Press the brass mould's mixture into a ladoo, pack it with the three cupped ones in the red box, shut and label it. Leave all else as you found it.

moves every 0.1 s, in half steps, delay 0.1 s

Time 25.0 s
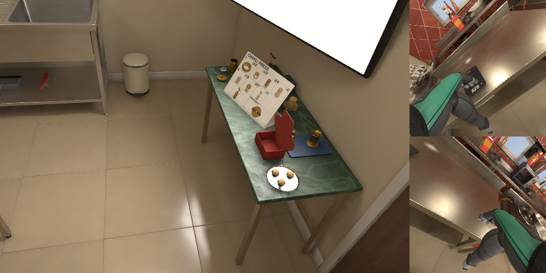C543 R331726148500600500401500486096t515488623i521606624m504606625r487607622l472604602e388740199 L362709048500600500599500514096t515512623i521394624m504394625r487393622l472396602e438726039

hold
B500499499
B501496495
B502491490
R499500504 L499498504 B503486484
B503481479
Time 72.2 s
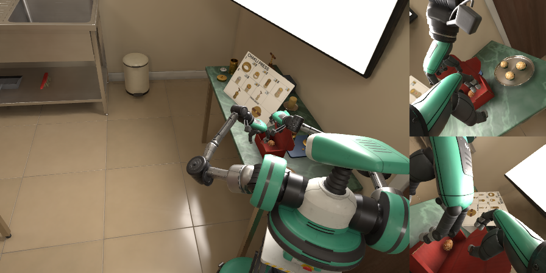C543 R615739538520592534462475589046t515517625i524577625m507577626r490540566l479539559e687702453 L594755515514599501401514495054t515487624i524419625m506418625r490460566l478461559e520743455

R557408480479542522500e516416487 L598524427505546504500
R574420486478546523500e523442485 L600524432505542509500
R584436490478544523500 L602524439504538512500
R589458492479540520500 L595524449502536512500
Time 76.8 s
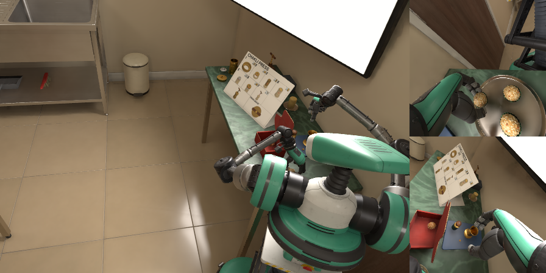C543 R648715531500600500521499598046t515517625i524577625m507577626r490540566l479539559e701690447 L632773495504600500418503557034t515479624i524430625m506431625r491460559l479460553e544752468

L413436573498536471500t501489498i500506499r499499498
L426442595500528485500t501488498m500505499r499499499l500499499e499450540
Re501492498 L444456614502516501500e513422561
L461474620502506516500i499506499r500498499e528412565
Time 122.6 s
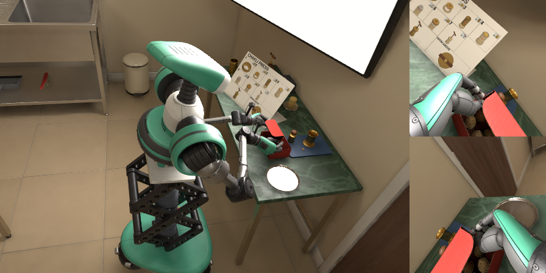C543 R619761524573535558557514419000t515538624i524552626m505552625r490543556l478542551e558744435 L611761559590536475479486403000t516462624i524447625m508446627r490457556l478458551e481759548

R489516500485492483500e485512494 L493516497520508488500
R486510499489494489500t501520491i496487494 L490510494514506493500
R480506501 L484506492e479498505
R474502500 L476502490e474496507
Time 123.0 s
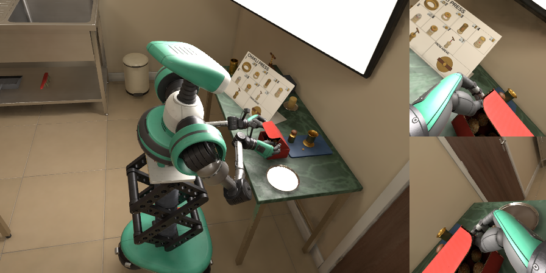C543 R616763523576532557560501420000t515539624i523552626m505551625r490543556l478542551e556746434 L609764559592533477476499403000t516462624i524447625m509447626r490457556l478458551e476759545

R470502499 L472502489500504500500
R470500499 L472500489
R473502498t500520492 L474502490
R483502500 L483502493
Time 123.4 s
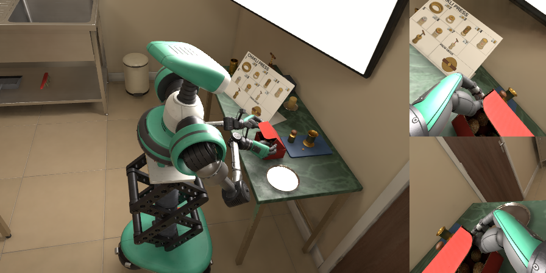C543 R610763521576532557560501420000t515539624i523552626m505551625r490543556l478542551e554747432 L602764557592533477476499403000t516462624i524447625m509447626r490457556l478458551e469758545

hold
R499502504 Li498509496m496514492
hold
Rt500518493i498488496 Lt499484494i498507497m496511494
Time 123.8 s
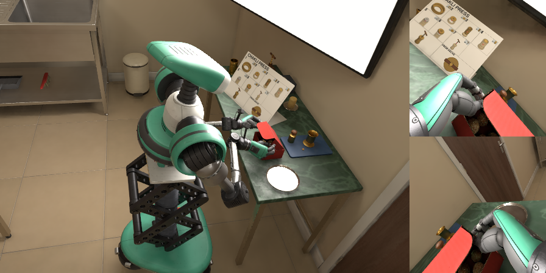C543 R609763521575532557560501420000t515539624i523552626m505551625r490543556l478542551e553748431 L602764557592533477476499403000t516462624i524448625m509447626r490457556l478458551e468758544

Rt499515494i498490496m501494497 Lt500494498i499502499m498504498
Rt498513495i498491496m501495498 Lt500501500i500499500m501499500
Rt498512496i498492497m501496499 Lt500501500i500499500m501498500
Rt498511496m500497499 L501502496t500502500i500499500m501498500
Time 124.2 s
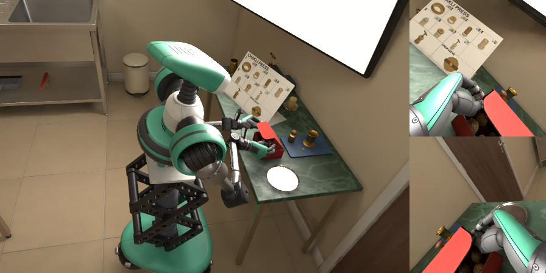C543 R609763521575532557560501420000t515538624i523552626m506551625r490543556l478542551e553748431 L602764557592532476475499403002t516463624i524446625m509446626r490457556l478458551e468758545

Rt498510497 Lt500502500i500498500m501497500
Ri498493497m500498499 Lt500506500i500494500m501493500r500501501l500501501
Rt498510497 Lt499511500i500487500m499487499r500500503l500500503
Rt498509497 Lt499508500i499487499m499490499r500501504l500501504
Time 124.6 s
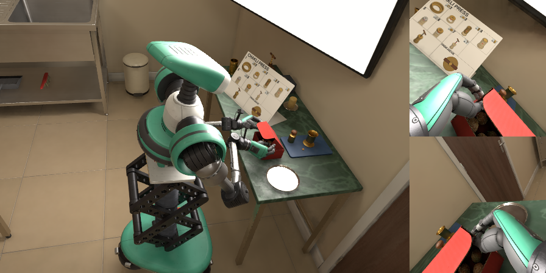C543 R609763521575532558561501421000t514538624i523551626m506551625r490543556l478542551e553748431 L602764557591533476474499403016t516470624i524439626m509438626r490457557l478459552e468758545

Ri499494498 Lt500503500m498495500r500504505l501503504
Li500499500m498499500r500502506l501502504
Lt500499500i500502501l501501504
L498498499i500503501m499501500r500499503
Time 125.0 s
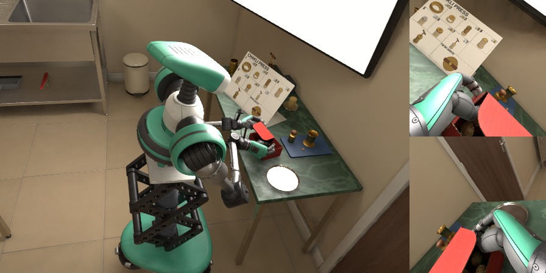C543 R609763522575532558561501421000t514538624i524551626m507551625r490543556l478542551e554748431 L602764557591533475474499403026t515473624i524431625m507433625r490460563l478461557e468758545

L484494498i500502500r500500502
L470488495
R500500500 L455482495
L447480498
